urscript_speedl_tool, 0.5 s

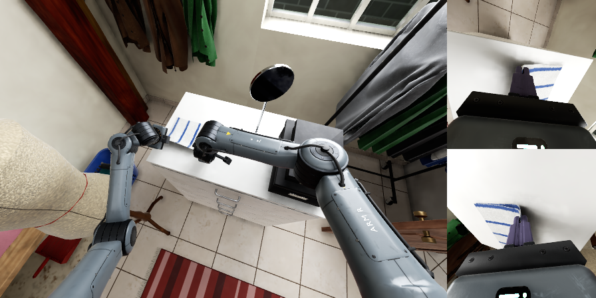R -69 682 339, -5 90 44, -26 41 -87, 2. L -276 684 402, 0 90 43, 26 -41 87, 3. Base. Head 0 63. Camera 1733, 0 89 46, 100 0 0

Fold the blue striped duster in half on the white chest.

speedl(in_tool([0.001, 0.030, 0.006, -0.01, 0.00, 0.00]), a=5) # right
rq_move(255) # right
speedl(in_tool([-0.001, -0.032, 0.005, 0.02, 0.00, 0.00]), a=5) # left
rq_move(255) # left
set_base([0.000, 0.000, 0.000])
set_head([0.00, 0.00])
